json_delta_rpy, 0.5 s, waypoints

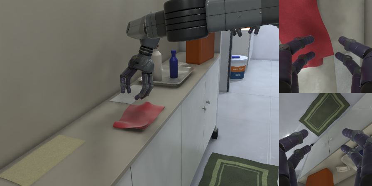R 644 -39 1124, 0 0 -100, 0 100 0, 79, tips 22 -49 176, 22 49 176, -22 49 176, -22 -49 176. L 547 623 932, 0 37 -93, 79 57 23, 56, tips 22 40 176, 22 -36 176, -22 -36 176, -22 36 176. Camera -434 884 1320, 89 -26 -36, -31 -95 -7

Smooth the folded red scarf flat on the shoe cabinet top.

{"right": {"position": {"x": -0.3, "y": -0.1, "z": 0.2}, "grip": 0.53, "thumb": {"thumb_x": 0.0, "thumb_y": -0.3, "thumb_z": 0.0}, "index": {"index_x": 0.0, "index_y": 0.5, "index_z": -0.3}, "middle": {"middle_x": 0.0, "middle_y": 0.5, "middle_z": -0.3}, "ring": {"ring_x": 0.0, "ring_y": -0.5, "ring_z": -0.3}}, "left": {"position": {"x": 10.0, "y": 1.1, "z": -1.5}, "rotation": {"roll": -0.8, "pitch": 3.7, "yaw": -21.1}, "grip": 0.27, "thumb": {"thumb_x": 0.0, "thumb_y": -8.1, "thumb_z": 0.0}, "index": {"index_x": 0.0, "index_y": 4.0, "index_z": 0.0}, "middle": {"middle_x": 0.0, "middle_y": 4.2, "middle_z": 0.0}, "ring": {"ring_x": 0.0, "ring_y": -4.0, "ring_z": 0.0}}}
